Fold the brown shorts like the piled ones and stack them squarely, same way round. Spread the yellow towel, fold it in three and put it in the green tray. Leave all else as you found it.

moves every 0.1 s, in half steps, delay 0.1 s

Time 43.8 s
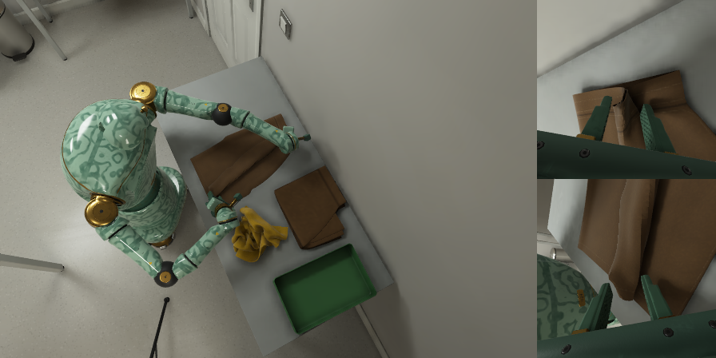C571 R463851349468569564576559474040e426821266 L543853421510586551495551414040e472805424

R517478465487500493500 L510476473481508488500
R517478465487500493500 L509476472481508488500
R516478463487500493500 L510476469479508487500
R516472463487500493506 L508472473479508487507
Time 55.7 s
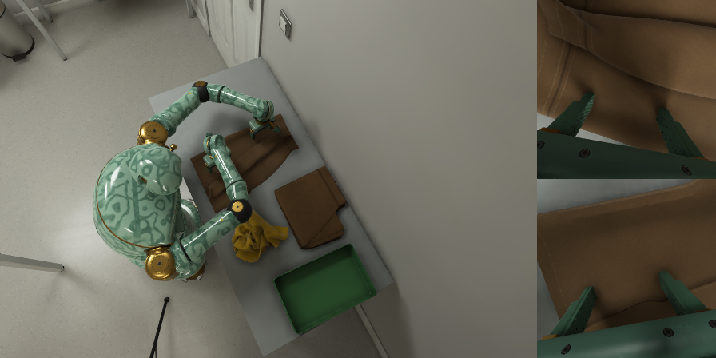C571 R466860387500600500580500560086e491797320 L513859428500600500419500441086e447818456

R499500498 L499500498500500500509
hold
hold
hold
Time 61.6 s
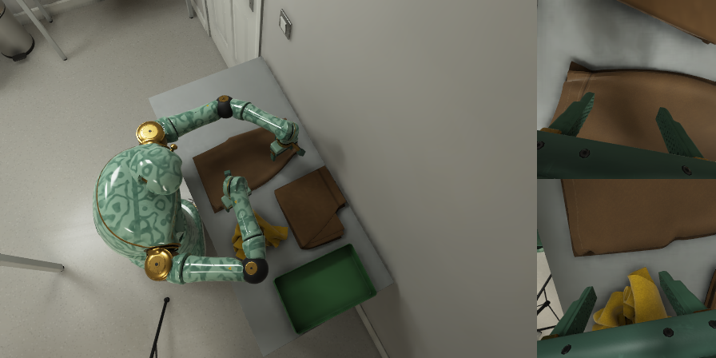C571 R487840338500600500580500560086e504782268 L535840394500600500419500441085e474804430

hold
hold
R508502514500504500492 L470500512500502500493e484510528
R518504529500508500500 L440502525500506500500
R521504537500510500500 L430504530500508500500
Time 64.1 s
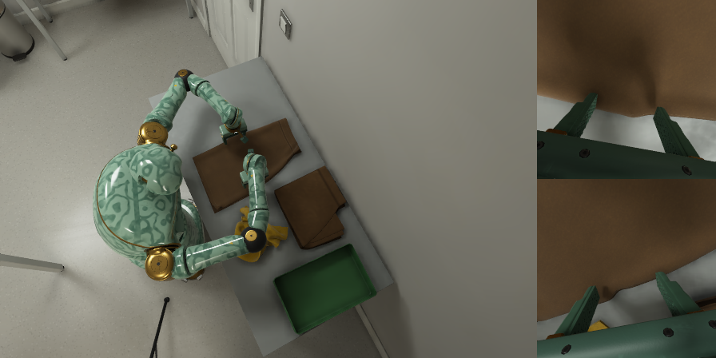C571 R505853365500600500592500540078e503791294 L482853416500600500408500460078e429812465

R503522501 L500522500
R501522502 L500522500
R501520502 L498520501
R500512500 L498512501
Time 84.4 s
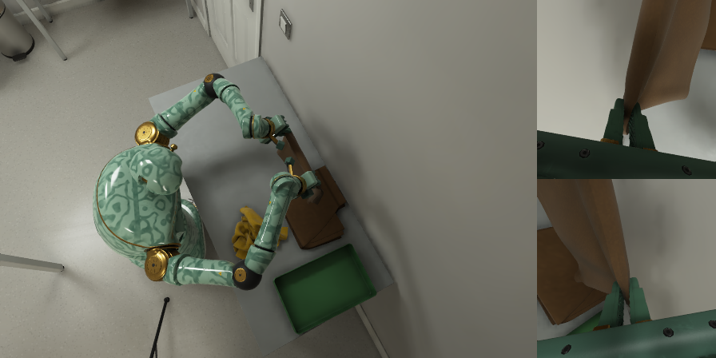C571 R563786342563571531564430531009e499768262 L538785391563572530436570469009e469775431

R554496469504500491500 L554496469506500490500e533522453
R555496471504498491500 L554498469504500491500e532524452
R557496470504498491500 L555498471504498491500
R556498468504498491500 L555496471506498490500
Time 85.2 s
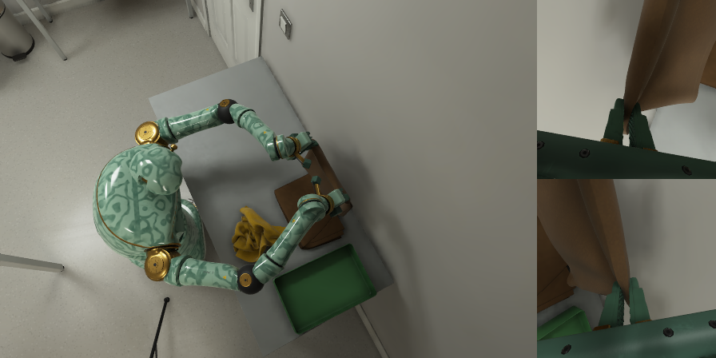C571 R588785328570561536555421528009e502776261 L563784378570562536444578472009e480781406

R542496476503500494500 L542496476504498491500
R531496482503500494500 L531496482503500494500
R522496485 L521498488502500495500
L510498494
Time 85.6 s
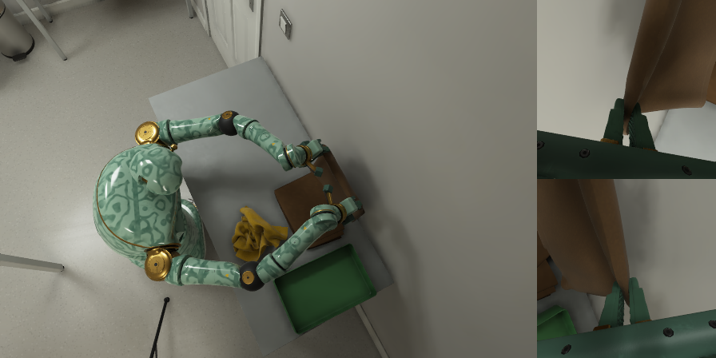C571 R597785323572558538552418526009e503778263 L571784373572558538448581474009e481780397

R501496497 L502496499501500497500
hold
hold
hold
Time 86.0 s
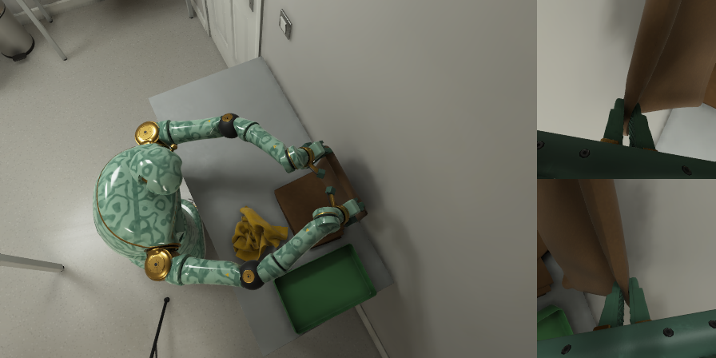C571 R598784323572558538551418526009e503778263 L572784372573557538449582474009e481780396

hold
R497496499
R497494499
hold
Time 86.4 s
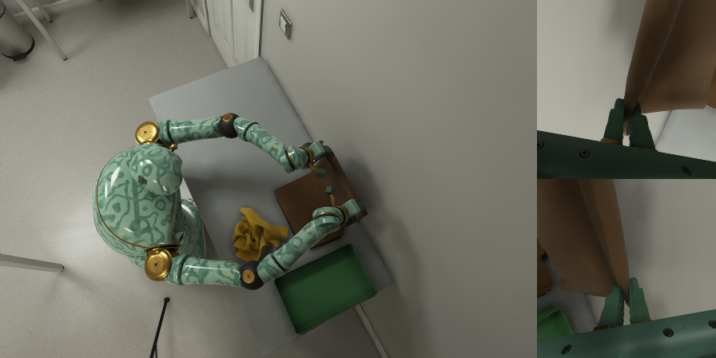C571 R598784323572558538551418526009e503778263 L572784372573557538449582474009e481780396

hold
hold
hold
hold
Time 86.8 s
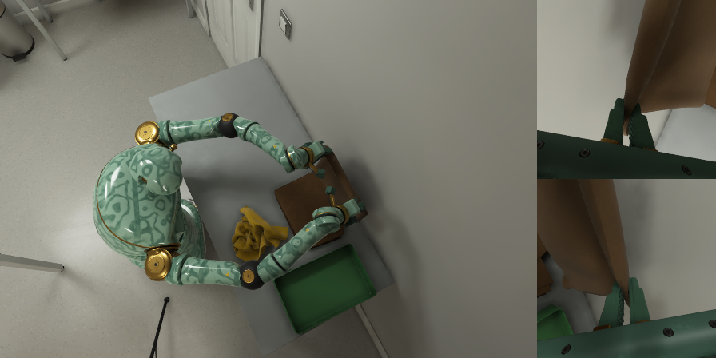C571 R598784323572558538551418526009e503778263 L572784372573557538449582474009e481780396

hold
hold
hold
L497498499
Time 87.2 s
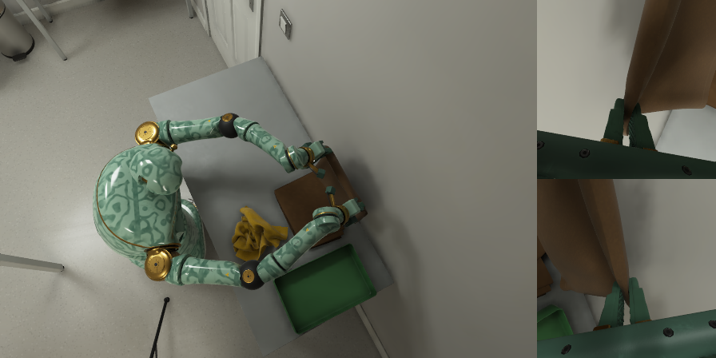C571 R598784323572558538551418526009e503778263 L572784372573557538449582474009e481780396

hold
hold
hold
hold
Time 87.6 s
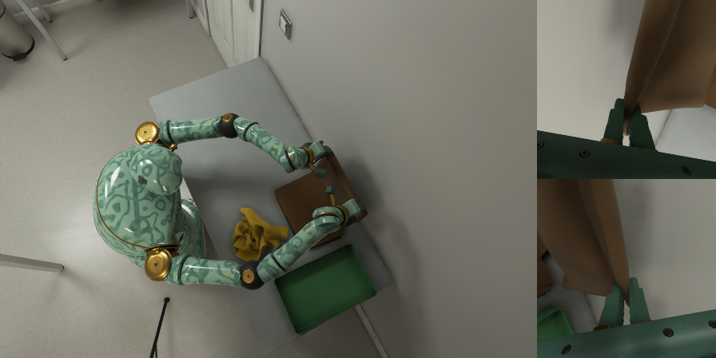C571 R598784323572558538551418526009e503778263 L572784372573557538449582474009e481780396

hold
hold
hold
hold
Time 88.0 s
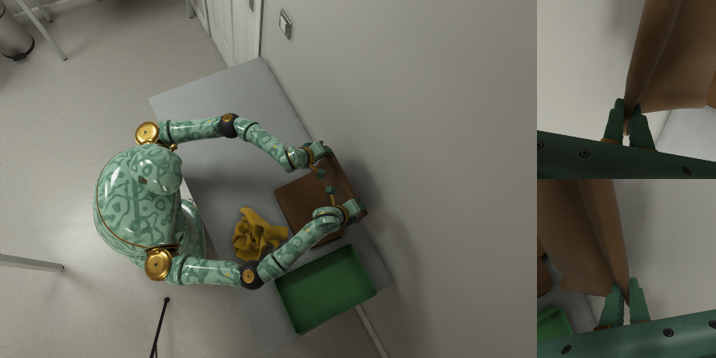C571 R598784323572558538551418526009e503778263 L572784372573557538449582474009e481780396

hold
hold
hold
hold
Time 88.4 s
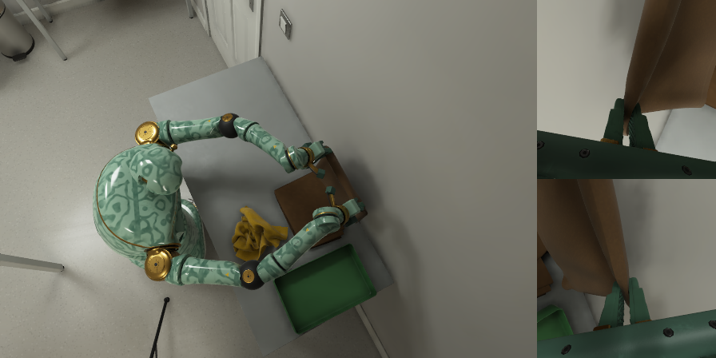C571 R598784323572558538551418526009e503778263 L572784372573557538449582474009e481780396

hold
hold
R501498502501500497500 L502498503
R507500505 L507500505502500499500
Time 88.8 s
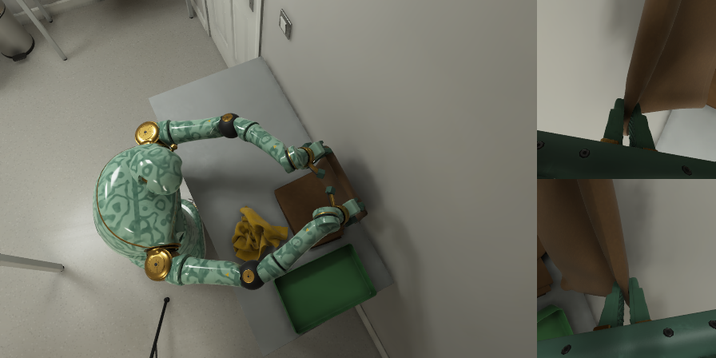C571 R598784323573558538551418526009e503778263 L573784372573557538449582474009e481780396

R514504508501500497500 L514504508
R518506511 L518508511502500496500
R519510512502500496500 L519510512
R519514512 L520512511502500495500
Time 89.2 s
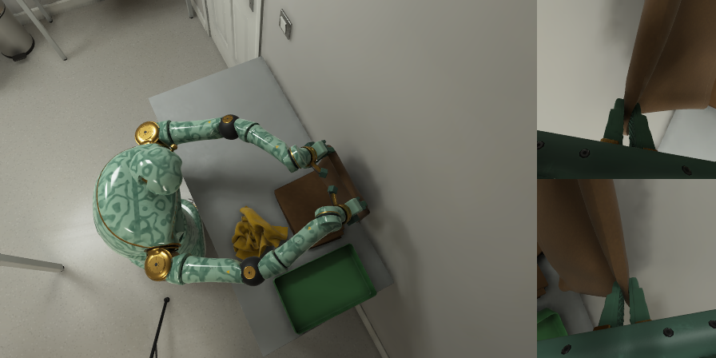C571 R602786325573556538550417526009e504780269 L576786374573556538450583475009e482781395

R518516508502500495500 L519516510
R517516509502500495500 L515518510502500496500
R513518507 L511518507502500496500
R508520507501500497500 L508520507
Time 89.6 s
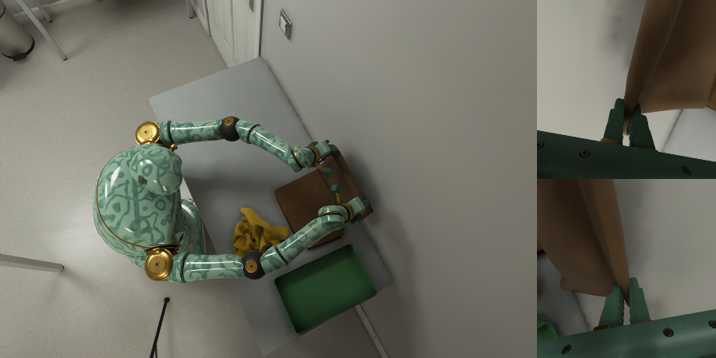C571 R606790327575554539548416525009e504783273 L581790376575554539452584475009e482784394

R507524505 L507526505
R506526503 L506528503
R503528501 L501528502
R500528500 L497528499
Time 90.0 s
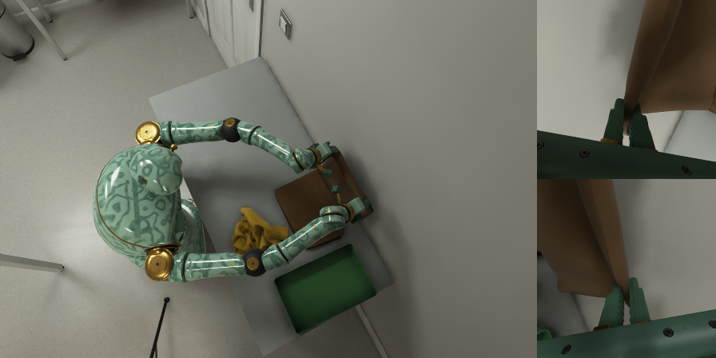C571 R608796328575553539547415525009e505786273 L583796377575553539453585475009e483787395

R496528498498500501500 L497526499501500502500
R494528497499500503500 L495528498499500503500
R492524498499500503500 L492524498
R492520498499500503500 L492520498498500501500
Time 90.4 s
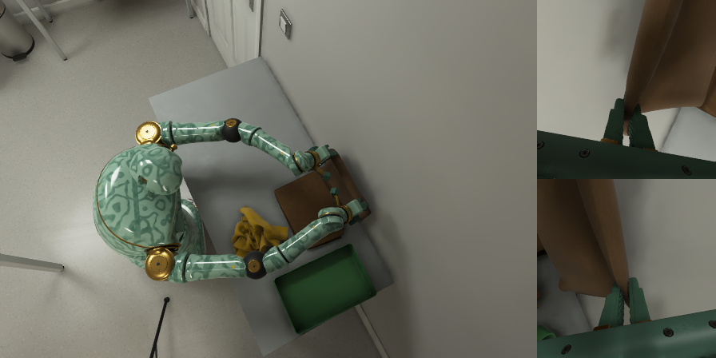C571 R608803328574555539548416525009e506789271 L582803377574555539452584475009e483791397

R491514496 L492514498
R494508497 L494510497499500503500
R496504498
hold
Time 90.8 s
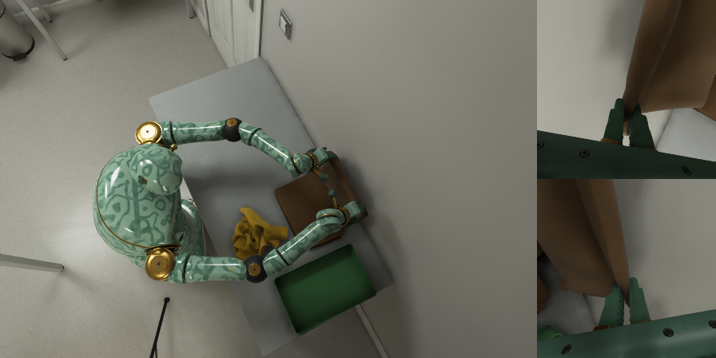C571 R607806327574555539549417525009e506790269 L581806377573556538450583474009e483792398

hold
R497496499
hold
R497496499498500501500
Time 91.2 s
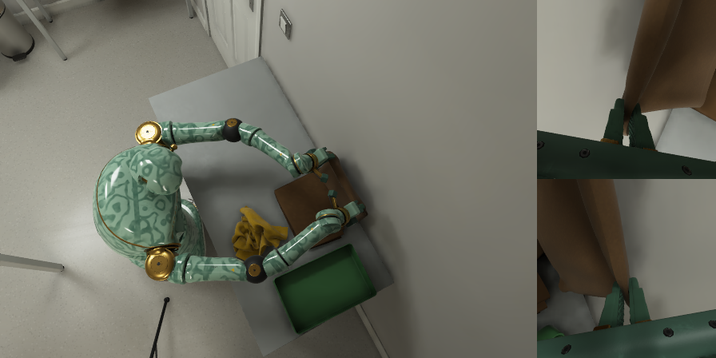C571 R607806327574556539549417525009e506790269 L581806377573556538450583474009e483792398

hold
hold
hold
L497498499
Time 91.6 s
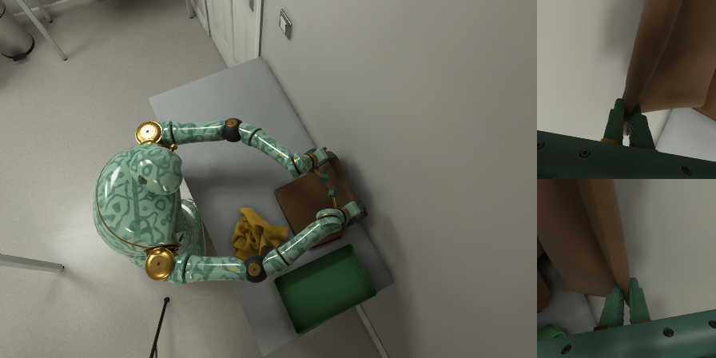C571 R606806327573556538550417526009e506790269 L581806377573556538450583474009e483792398

hold
hold
hold
hold
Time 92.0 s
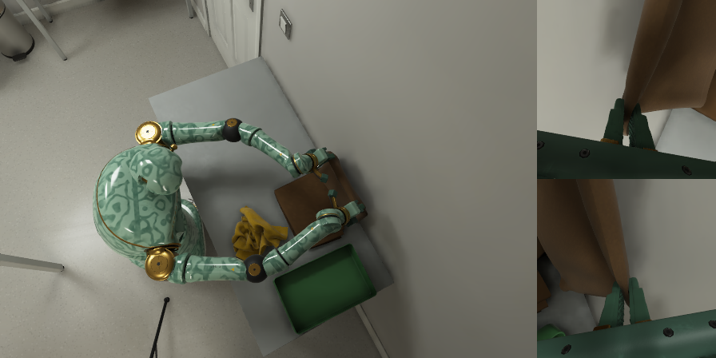C571 R606806327573556538550417526009e506790269 L581806376573556538450583474009e483792398

hold
hold
R495498498 L493498499
R490500494500500500500 L488500495500500500500
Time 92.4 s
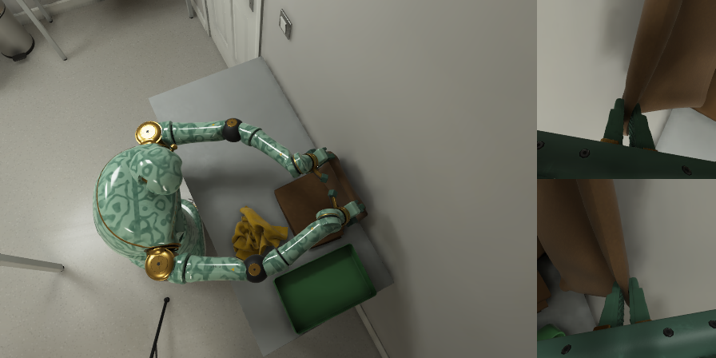C571 R606806327573556538550417526009e506790269 L581806376573556538450583474009e483793398

R483502491499500503500 L484502493499500503500
R479504491498500505500 L481504490498500505500e499496507
R475506489497500506500 L474508487497500506500
R472510486497500506500 L472508486496500505500
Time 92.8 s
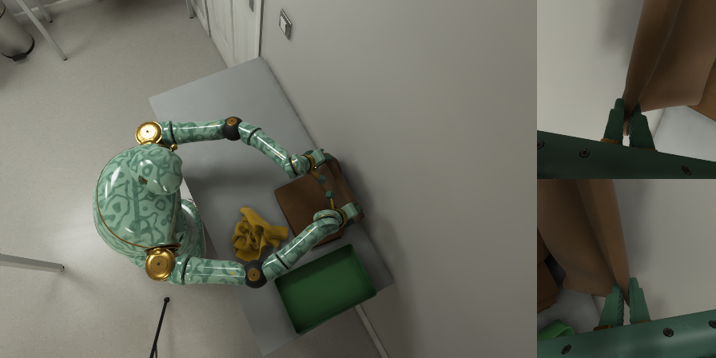C571 R602808325571559537553419527009e505790263 L577808374572559537447581473009e483793400

R471510485497500506500 L472510486496500505500
R472512486497500506500 L472512486497498506500
R474512487 L473514488497498506500
R473514485498500504500 L474516487498500505500
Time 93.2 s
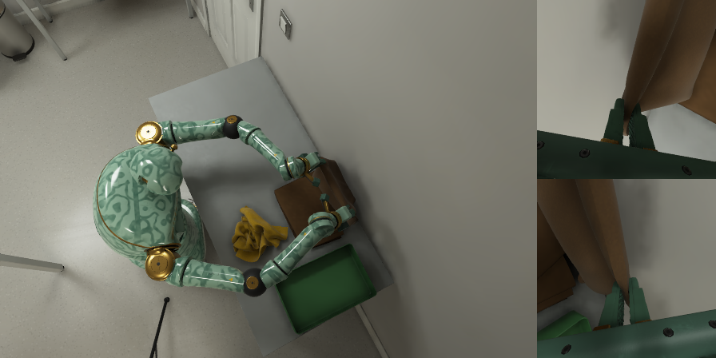C571 R597811322569563536556422529009e504790256 L571811371569563536444578471009e483795402

R473516488497500506500 L474516487498500505500
R475516489 L473516488
R474516487498500504500 L473518490498500504500
R474518487498500504500 L477518488498500504500
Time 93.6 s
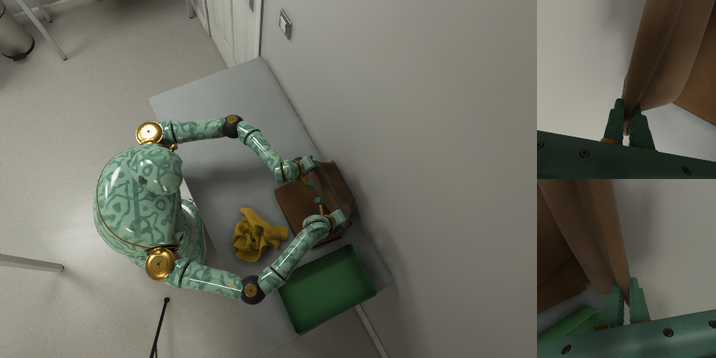C571 R591815319567566534558425530009e503791251 L565815369567566535442575470009e483797404

R478516489498500504500 L480514489498500504500
R483514491 L481514490
R487510493499498503500 L485510494499498503500
R489506497 L489508497
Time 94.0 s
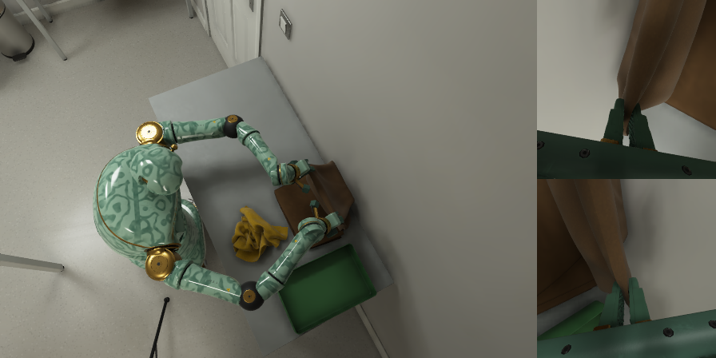C571 R588818317566568534560426531009e502791247 L562818367565568534440574469009e483799405

R494502497499500503500
hold
hold
hold
hold
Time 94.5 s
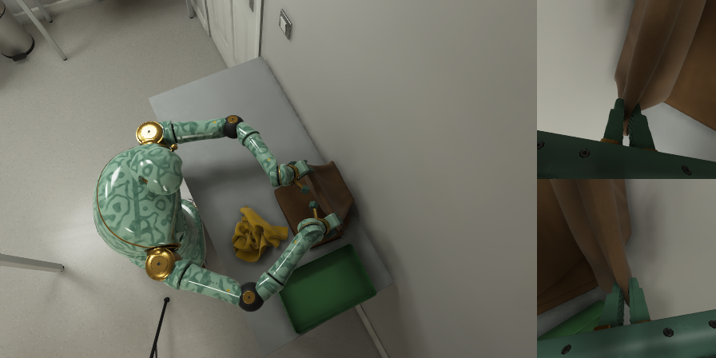C571 R587819317565568534561427531009e502791247 L561819367565568534440573469009e483799405

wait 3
R495500498 L495500498
R491504496 L491504496498500501500
R487508493 L487508493
R482512492498500501500 L484512493499500503500e498500505
R478516489499500503500 L479516491
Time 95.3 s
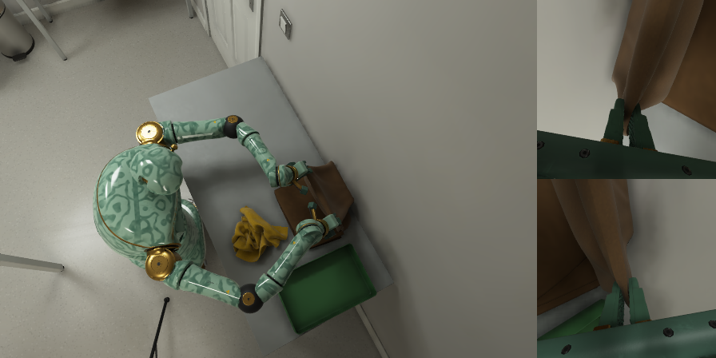C571 R586820316565568534561427531009e501792245 L560820366565568534439573468009e483800405

R477516488499500503500 L475516489
R475518489499500503500 L474518487499500503500
R475518489499500503500 L475518489
R475518489499500503500 L475520489499500503500
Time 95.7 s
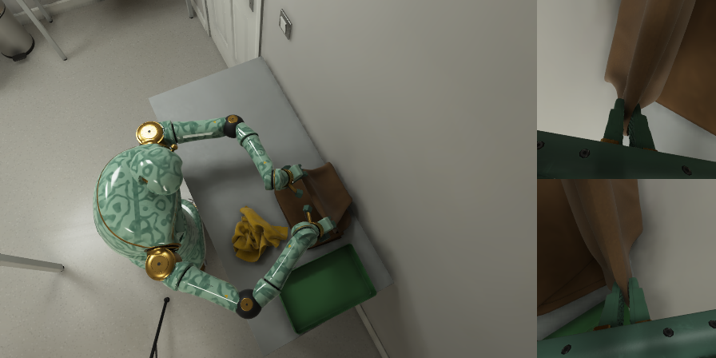C571 R580825314563570533562429532009e499794240 L555825363563570533438572468009e483802407

R476518486499500503500 L474520487498500504500
R475518489 L476518486
R475520489498500504500 L477518488
R475520489 L475520489499500503500
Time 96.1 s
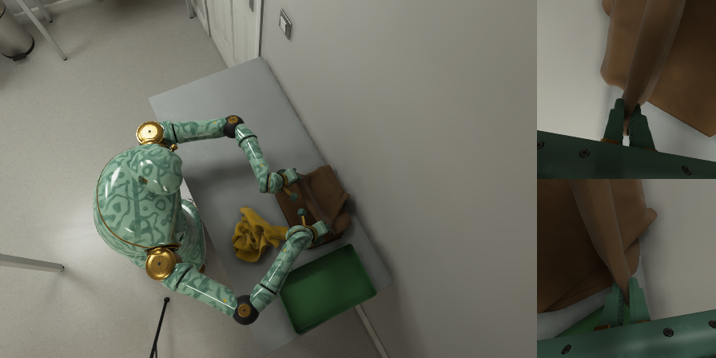C571 R575829311562571533563430532009e497795236 L550829360562571532437570468009e482804407

R477518488 L476520490498500504500
R478516489499500503500 L478516489
R481512490 L481514490
R485508494 L487510493499500503500
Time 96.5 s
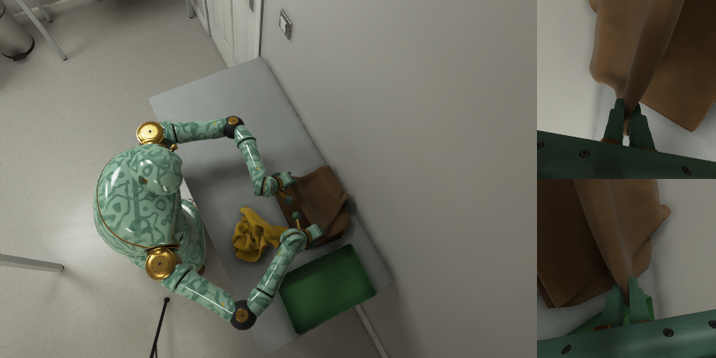C571 R571834309561573532565431533009e495797232 L545834358561572531436569467009e482805407

R490506494 L491506496
R494504497498500501500 L494502497
hold
hold
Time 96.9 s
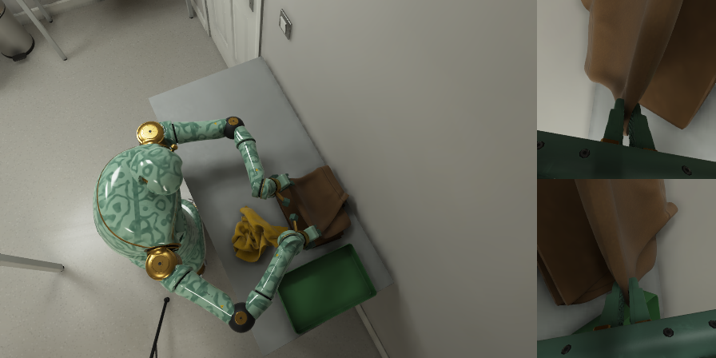C571 R569835308561573531565432534009e495797231 L544835357561573531435568467009e482806407

hold
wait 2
R496500500 L496500500
R493504499 L493504499
R487510498499500503500 L488510500498500501500
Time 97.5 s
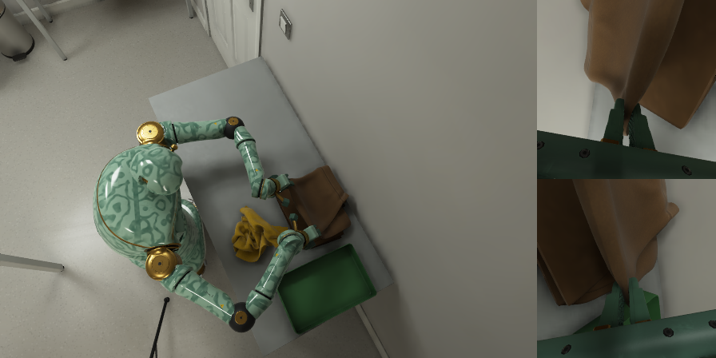C571 R569836308561573531565432534009e494797231 L543836357561573531435568467009e482806407

R485512497 L485514497499500503500
R482516496499500503500 L482518496499500503500
R481520495499500503500 L481520495498500504500
R481520495498498504500 L481520495
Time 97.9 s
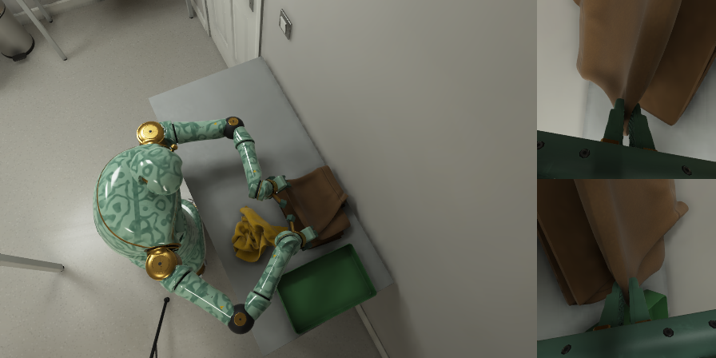C571 R565840307559575531567434534009e493799230 L540840356559575530433566466009e482808408

R483520494 L483520494499500503500
R482522492499500503500 L482522492498500504500
R482522492498500504500 L482522492498500504500
R484518493498500504500 L484520493498500504500
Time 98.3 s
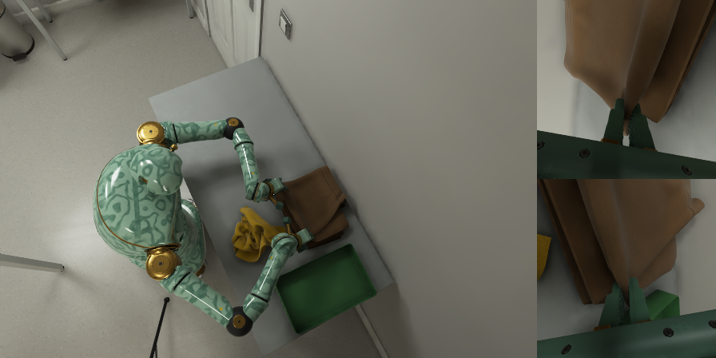C571 R562845305557577530568436535009e492800228 L536845355557576529432565465009e482810408

R487516493499500503500 L487516493
R490512494499500503500 L490512494499500503500
R494508497 L493508495
R495504498
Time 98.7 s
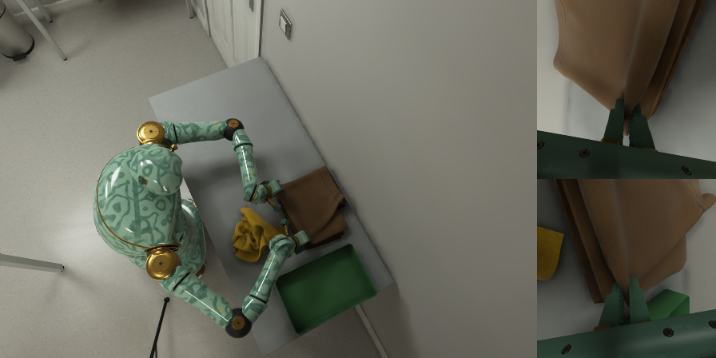C571 R560848304556578529569437536009e492801227 L534848354556578529431563465009e482811408

hold
hold
L498498501
hold
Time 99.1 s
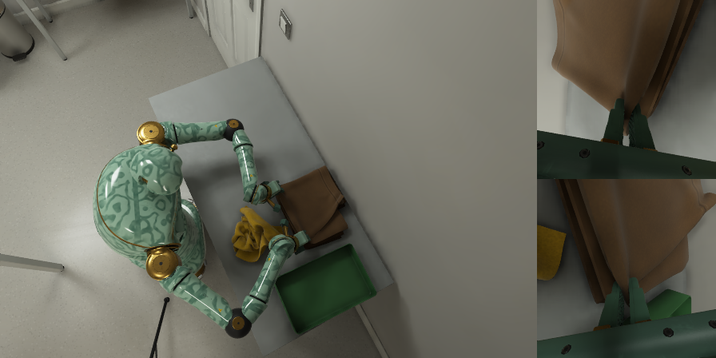C571 R560848304556578529569437536009e491801227 L534848354556578529431563465009e482811408

hold
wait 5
R497498499500500500523 L497498499500500500524
hold
hold
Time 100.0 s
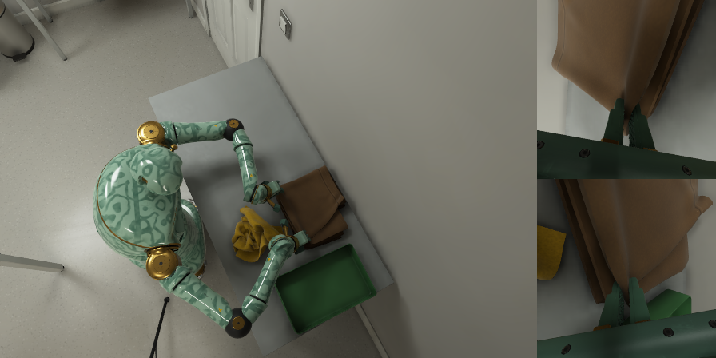C571 R560848304556578529569437536030e491801227 L534848354556578529431563465030e482811408

hold
hold
R498496501
R492496498 L492496498
R482494492498500501500 L482494492498500501500
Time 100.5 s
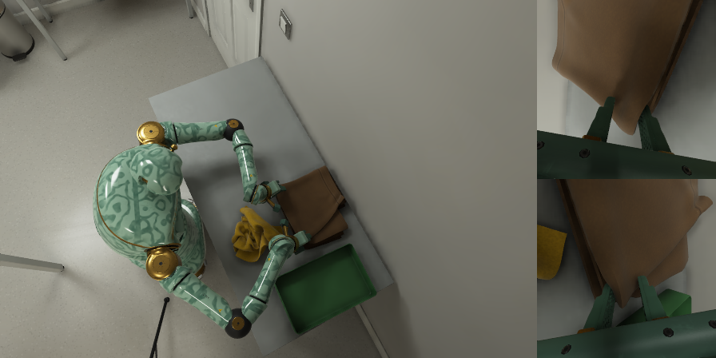C571 R559848304556578529569437536032e491801226 L533848354556578529431563465033e482811408

R476492486498500504500 L477492488499500503500
R474492487 L473494485499500503500
R474494487499500503500 L474494487498498504500
R474494487499500503500 L474494487498500504500
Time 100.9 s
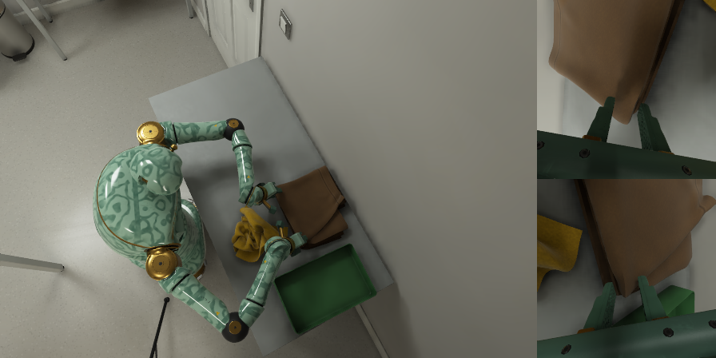C571 R554847301554579528570439537032e489800223 L528847351554579528430561464033e482808407

R474494487498500504500 L474494487498500504500
R474494487498500504500 L474494487
R478482494496500509507 L476480490496500509507
R481458506491500517500 L483458498492500518500
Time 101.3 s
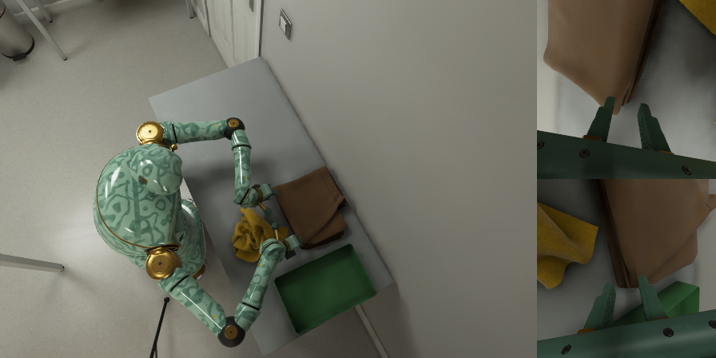C571 R549845299551582527573443538036e486798221 L523845348551582527427558463040e483804406

R481442515488500523510 L487442505488500523506
R482438517486500524500 L486440508486500524500
R482438517487502526508 L488440507489500525507e495462512
R482436517487502526500 L488438507489500525500
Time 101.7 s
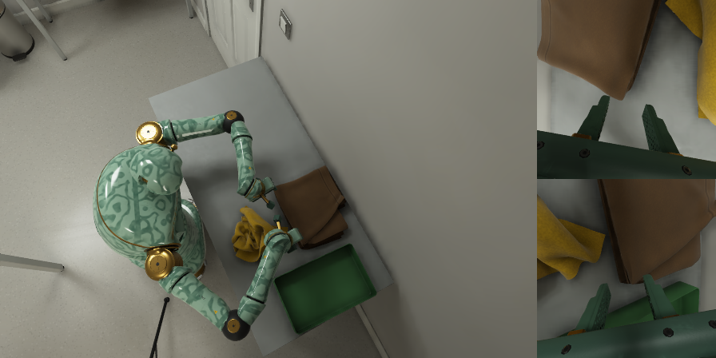C571 R544832302535592518581460542054e491788228 L520832350536592519419540458053e482795409

R482436517486500524506 L488436507486500524507
R482436517486500524500 L486436508486500524500
R485450513490500519500 L490452506490500519500
R492476507 L494478501
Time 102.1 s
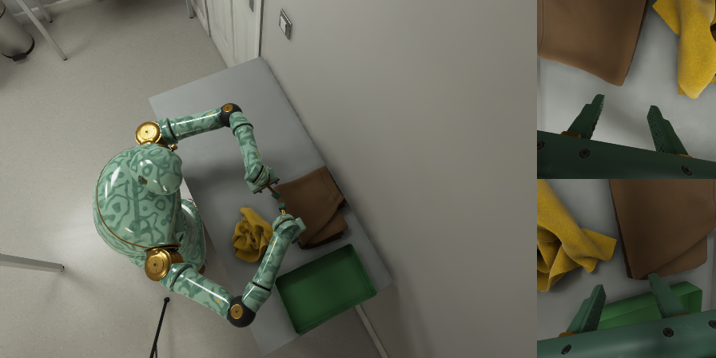C571 R541819306519598510587478545060e495777238 L517820351519598509413522455060e480786411

R497496499
L499498498
hold
R498500501500498500476 L498498504
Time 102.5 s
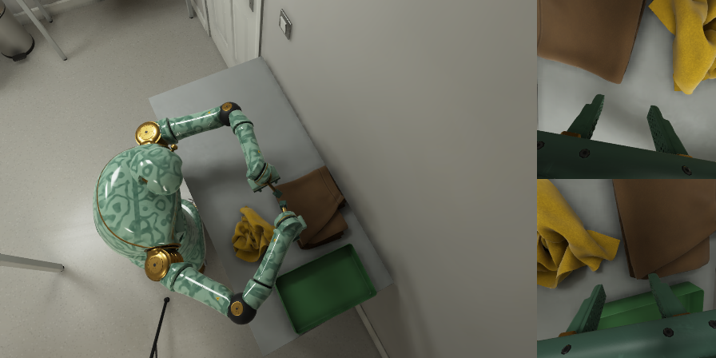C571 R541819306518598510587479545060e495777239 L517819351519598509413521455060e480785411

R498504501498494501500 L495498512497500499500
R497510502498490501500 L493496520495500496500
R496514505498486501500 L490492527493502495500
R496518505497480502500 L486490533490504494500e486520549
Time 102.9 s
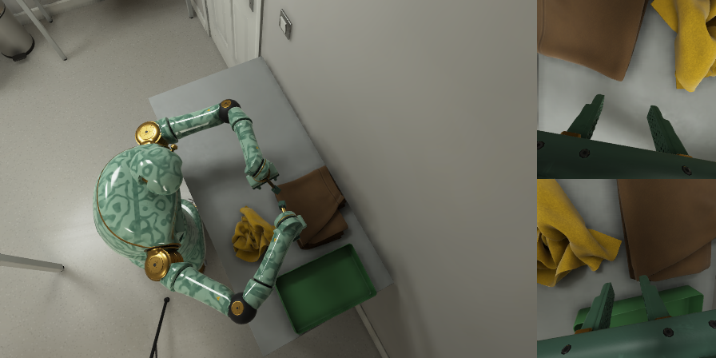C571 R540821306517598510583480551036e495778239 L516818355521598506413521455060e479786417

R494524506495476503500 L484490541489504493500e481526556
R494526506496474505500 L483490547489504493500e478528558
R493524504496474505500 L483488547487504493500e473524559
R493526504495476503500 L482490545487504493500
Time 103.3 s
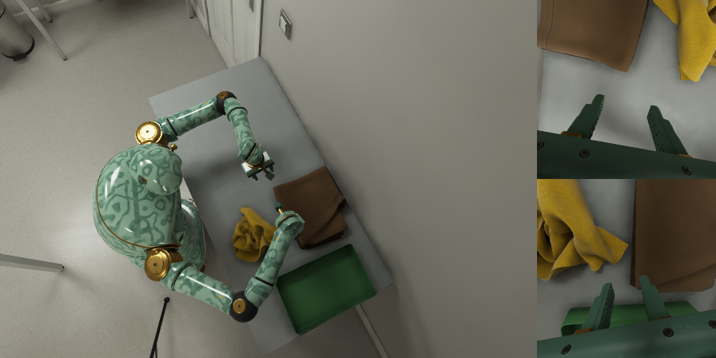C571 R539827307512599509572485567036e496780240 L513816364527596496413522456060e474792430

R494526506495476503500 L483488547488504491500
R494526506497474502500 L482488545488502491500
R494524506497474502500 L483488547487502493500
R493526504495474503500 L483488547487504493500
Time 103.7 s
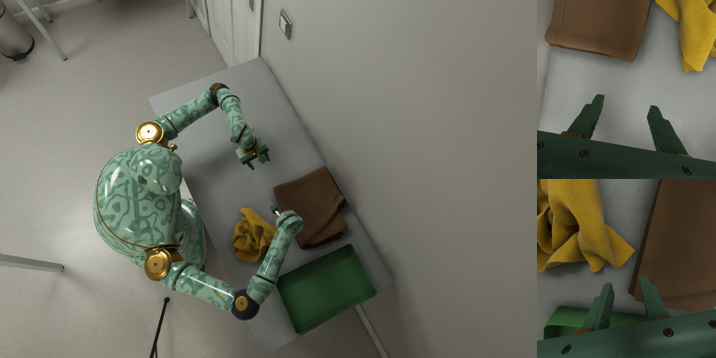C571 R538833309509599508558488580036e498782242 L509814374533593485413523456060e466797442

R494526506496474505500 L483488547489504493500e462530542
R496526505496474505500 L482488545489504493500e461534541
R495524503495474503500 L482488545489504493500
R493524504495474503500 L483488547489504493500
